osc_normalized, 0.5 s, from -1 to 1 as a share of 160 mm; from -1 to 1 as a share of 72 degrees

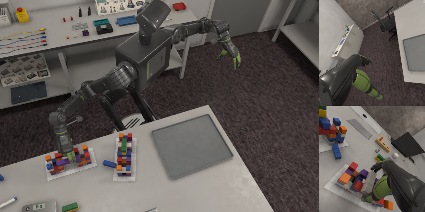R -14 -576 127, -1 -2 -100, 86 -51 0, 83, tips 16 -2 124, 24 96 125, 6 96 126, -10 41 63, -22 40 57. L 366 344 367, 0 0 -100, -100 0 0, 96, tips 15 12 123, 21 -106 124, 4 -106 125, -13 -107 122, -28 -104 102. Base. Camera 700 -839 1469, -33 49 -81, 79 61 6

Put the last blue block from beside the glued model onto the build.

[-0.002, 0.003, 0.156, 0.000, 0.000, 0.000, -0.74, 0.000, 0.000, 0.000, 0.000, 0.000, 0.000, 0.000, 0.000, 0.000, 0.000, -0.010, 0.015, 0.001, -0.003, 0.009, 0.000, 0.000, 0.000, 0.000, 0.000, 0.000, -1.00, 0.000, 0.000, 0.000, 0.000, 0.000, 0.000, 0.000, 0.000, 0.000, 0.000, 0.000, 0.000, 0.000, 0.000, 0.000, 0.000, 0.000, 0.000]
